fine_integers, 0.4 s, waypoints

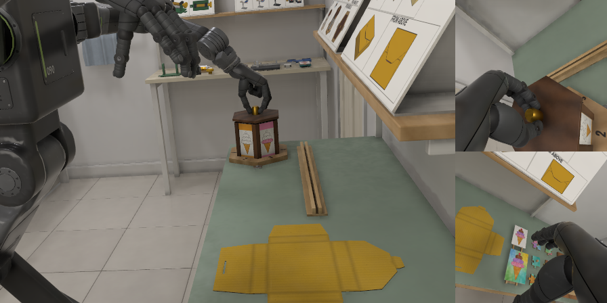R 359 -330 1163, 0 0 -100, 97 -26 0, 96, tips 15 -12 123, 21 106 124, 4 106 125, -13 107 122, -28 104 102. L 469 377 924, 0 2 -100, -99 -11 0, 14, tips 15 -32 124, 23 -61 125, 6 -62 125, -10 -43 56, -22 -42 51. Camera 522 -1020 1259, -10 95 -31, 99 7 -9
35903,-33040,116251,24890,19114,46,9600,1495,-1203,12307,2111,10565,12424,395,10634,12532,-1254,10669,12162,-2816,10436,10223,46880,37750,92365,-23326,20809,292,1446,1470,-3186,12389,2322,-6086,12465,645,-6178,12541,-988,-4252,5575,-2159,-4152,5050

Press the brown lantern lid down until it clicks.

35926,-33069,116237,24899,19115,43,9600,1492,-1200,12307,2112,10562,12425,393,10631,12533,-1256,10666,12164,-2816,10434,10224,46831,37821,92132,-23327,20806,292,106,1479,-4310,12085,2229,-5539,12285,615,-5422,12230,-1009,-4254,5567,-2105,-4110,5084
